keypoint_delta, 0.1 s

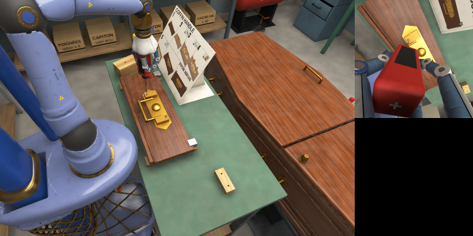R -103 579 690, 1 100 0, 78 -1 -63, 27, tips 0 -47 146, 11 3 147, 3 5 143. Base. Camera 809, 2 79 61, 100 -2 0

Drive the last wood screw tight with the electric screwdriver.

R520491467496499509504500496t500532491i463482468m523479474
